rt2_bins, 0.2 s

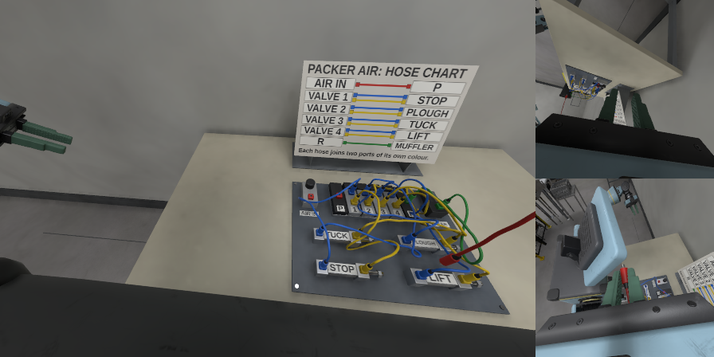R 306 -203 702, 1 74 -67, 100 -2 0, 12. L 463 522 253, 26 -70 -67, 94 34 0, 26. Base. Head 5 50. Camera 175 7 523, 64 6 -76, 9 -100 0

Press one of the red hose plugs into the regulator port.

0 128 128 128 128 128 128 254 128 128 128 128 128 128 196 128 128 128 128 128
